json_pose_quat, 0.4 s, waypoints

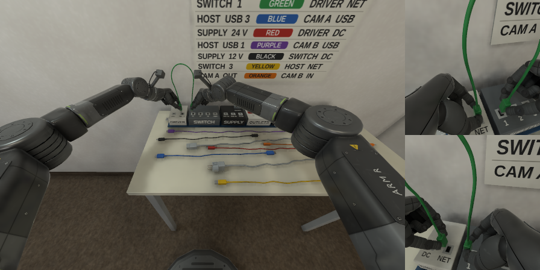R 738 48 104, 6 61 -79, 100 -7 2, 4, tips 16 33 124, 16 59 125, 7 44 65, -10 42 58, -22 41 53. L 743 118 100, 2 -61 -79, -100 -2 -1, 4, tips 16 -32 124, 16 -58 126, 7 -45 65, -10 -42 58, -22 -40 52. Base. Head 0 35. Camera 166 1 466, 71 0 -70, 0 -100 0
{"right": {"position": [0.738, 0.048, 0.104], "rotation": [0.214, -0.690, -0.648, -0.241], "gripper": 0.004, "thumb": [0.016, 0.033, 0.124], "index": [0.016, 0.059, 0.125], "middle": [0.007, 0.044, 0.065], "ring": [-0.010, 0.042, 0.058], "little": [-0.022, 0.041, 0.053]}, "left": {"position": [0.743, 0.118, 0.100], "rotation": [0.222, 0.676, -0.664, 0.231], "gripper": 0.004, "thumb": [0.016, -0.032, 0.124], "index": [0.016, -0.058, 0.126], "middle": [0.007, -0.045, 0.065], "ring": [-0.010, -0.042, 0.058], "little": [-0.022, -0.040, 0.052]}, "base": [0.000, 0.000, 0.000], "head": [0.002, 0.611]}

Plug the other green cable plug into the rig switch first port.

{"right": {"position": [0.738, 0.047, 0.104], "gripper": 0.000, "thumb": [0.016, 0.039, 0.123], "index": [0.017, 0.053, 0.123], "little": [-0.021, 0.041, 0.053]}, "left": {"position": [0.743, 0.116, 0.101], "gripper": 0.000, "thumb": [0.016, -0.038, 0.123], "index": [0.017, -0.052, 0.124], "middle": [0.006, -0.045, 0.066], "little": [-0.021, -0.041, 0.052]}}
